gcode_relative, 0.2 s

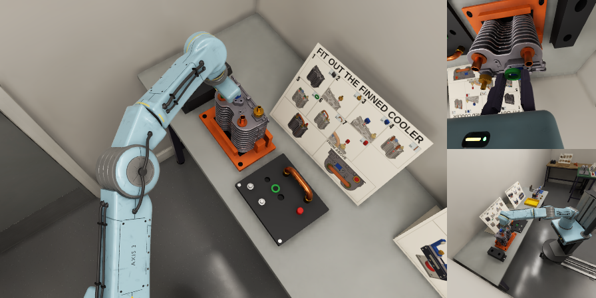R 773 36 245, 20 -14 -97, 55 84 -1, 26. Base. Camera 233 -139 1081, 40 12 -91, 30 -95 0

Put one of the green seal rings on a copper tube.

G91 G1 X17.9 Y11.7 Z-5.9 A-0.3 B-0.8 C-4.3 S0.2
